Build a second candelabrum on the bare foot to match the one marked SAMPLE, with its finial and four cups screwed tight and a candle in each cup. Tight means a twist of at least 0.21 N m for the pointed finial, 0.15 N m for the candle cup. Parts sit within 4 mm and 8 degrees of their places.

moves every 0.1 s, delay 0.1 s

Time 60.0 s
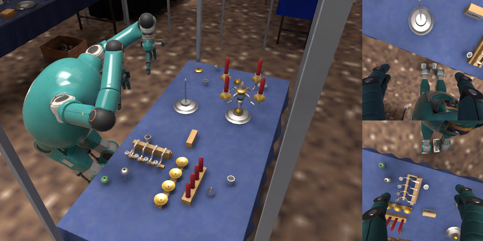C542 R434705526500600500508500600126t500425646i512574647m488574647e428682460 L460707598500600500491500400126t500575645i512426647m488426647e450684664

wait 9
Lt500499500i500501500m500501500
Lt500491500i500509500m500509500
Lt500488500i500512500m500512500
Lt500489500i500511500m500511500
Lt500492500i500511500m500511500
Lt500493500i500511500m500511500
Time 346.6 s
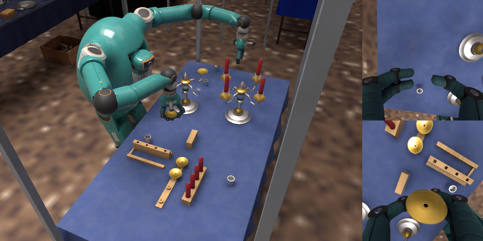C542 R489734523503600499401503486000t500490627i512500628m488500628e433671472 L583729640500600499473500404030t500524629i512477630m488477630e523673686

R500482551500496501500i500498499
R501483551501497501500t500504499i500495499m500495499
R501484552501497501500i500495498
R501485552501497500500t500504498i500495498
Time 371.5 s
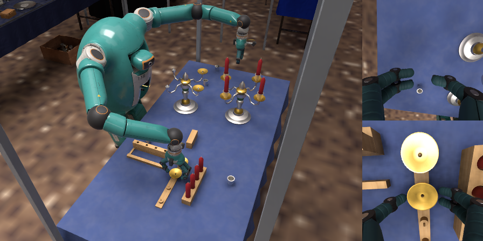C542 R492775471500600500592500460060t500461638i512538639m488538639e423688470 L582729640500600499473499404030t500524629i512477630m488477630e523673686

R500508501
R500505500
R500502500
R500501500
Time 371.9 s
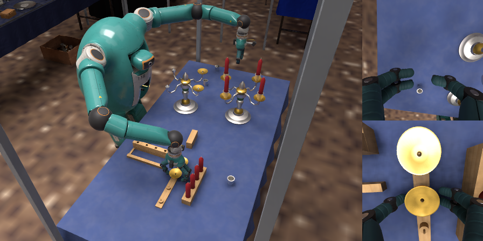C542 R492778471500600500592500460060t500461638i512538639m488538639e423690470 L582729640500600499473499404030t500524629i512477630m488477630e523673686

Rt500502497i500496494m500496494
Rt500512492i500488492m500488492
Ri500488493m500488493
Ri500491496m500490496
Rt500504498i500497499m500498499
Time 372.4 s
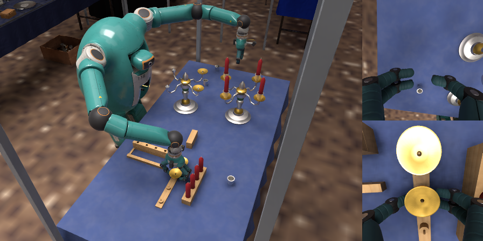C542 R492778471500600500592500460042t500470632i512529632m488529632e423690470 L582729640500600499473499404030t500524629i512477630m488477630e523673686

Rt500493505i500499499m500499499
Rt500496504i500496499m500496499
Rt500501501i500493497m500493497
Rt500507498i500492498m500492498
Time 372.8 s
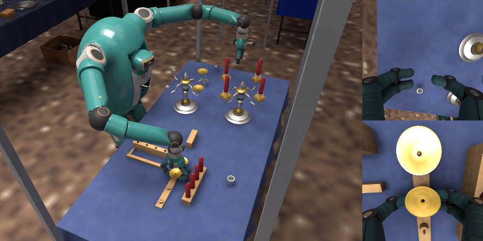C542 R492778471500600500592500460041t500468633i512525630m488525630e423690470 L582729640500600499473499404030t500524629i512477630m488477630e523673686

R500499500t500507496
R500497500t500507494
R500493500t500504495i500500501m500500501
R499490500t500501498i500502501m500502501
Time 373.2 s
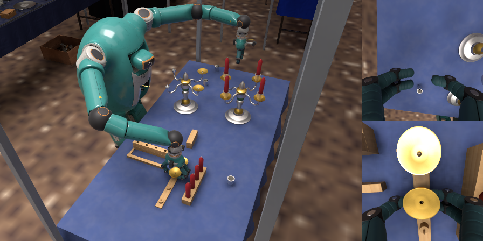C542 R492778471500600500592500460026t500475630i512518628m488518629e423690470 L583729640500600499473499404030t500524629i512477630m488477630e523673686

R499487500t500498501i500503501m500503501
R500484500i500503501m500503501
R501483500t500498501i500503501
R500484500m500502500
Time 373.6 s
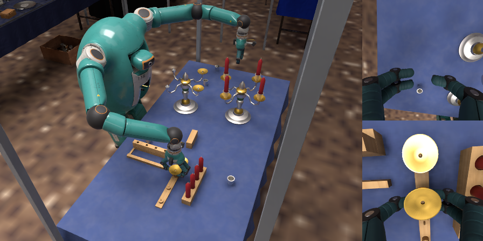C542 R492772471500600500592500460028t500475629i512520630m488521630e422687469 L582729640500600499473499404030t500524629i512477630m488477630e523673686

R500489500t500499500i500502500m500502500
R500494500t500499500
R500497500
R500498501
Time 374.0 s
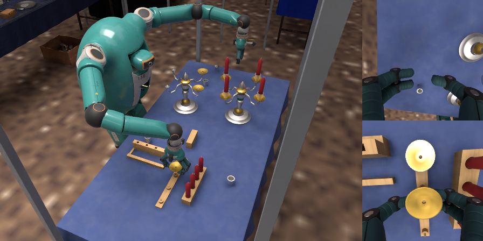C542 R492767471500600500592500460032t500474629i512523630m488523630e421685469 L582729640500600499473499404030t500524629i512477630m488477630e523673686

hold
R500499500t500499500
hold
hold
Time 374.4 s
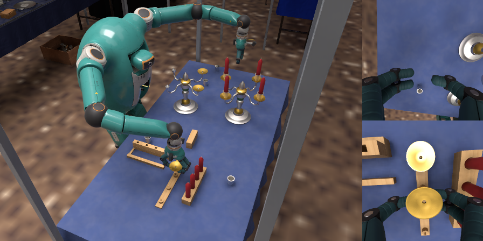C542 R492767471500600500592500460033t500473629i512523630m488523630e421684469 L582729640500600499473499404030t500524629i512477630m488477630e523673686

R500497505500501500500
R499492513
R499485524
R499480533500501500500
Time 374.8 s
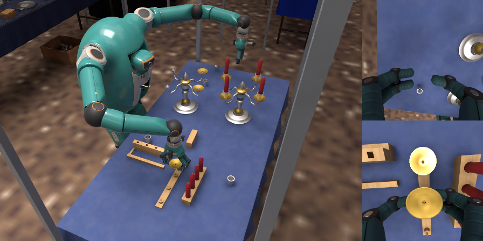C542 R492764475500600500591500459033t500473629i512523630m488523630e421683469 L583729640500600499473499404030t500524629i512477630m488477630e523673686

R499477542
R498475546500501500500
R499474547
R500474546501501501500t500501500
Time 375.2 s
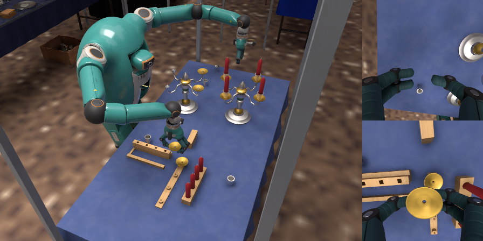C542 R491754493501600499591499458033t500473629i512523630m488523630e422680468 L583729640500600499473499404030t500524629i512477630m488477630e523673686

R501473547501501501500
R500474547
R499476547500501501500e523492508
R498478548
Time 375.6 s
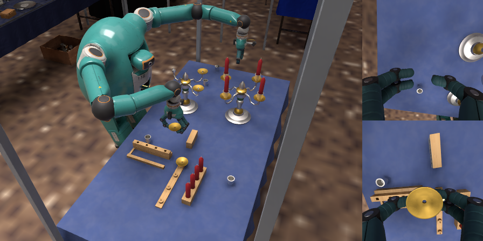C542 R491743514500600499590500457033t500473629i512523630m488523630e429677470 L583729640500600499473500404030t500524629i512477630m488477630e523673686

R496479550500501501500
R495482551500501501500
R495482551500501501500
R496482551
